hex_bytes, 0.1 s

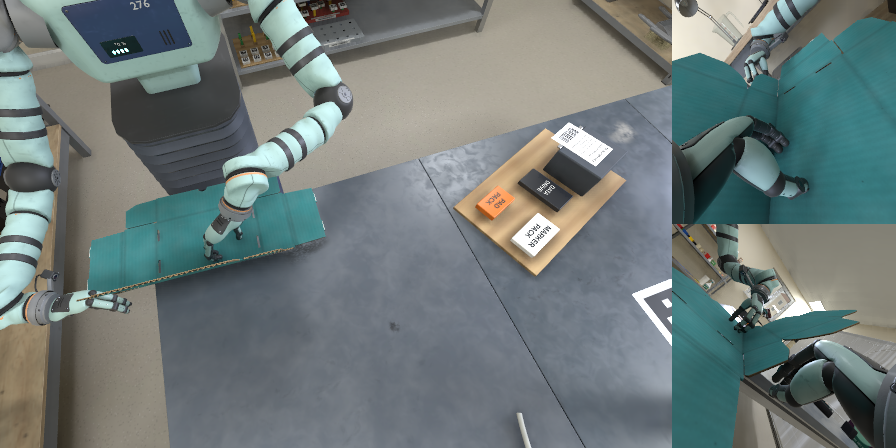R -452 702 189, 67 74 1, 74 -67 2, 3, tips 12 31 104, 18 47 106, 3 47 105. L -258 708 331, 0 100 0, 72 0 70, 47, tips 13 -9 105, 18 -69 105, 3 -69 105. Base. Camera 1483, -1 88 47, 100 2 0

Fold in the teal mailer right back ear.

84F7F07FA800800800F6080080080080080080080080080080080080080080080065580080080080080080080D7F3807800800800
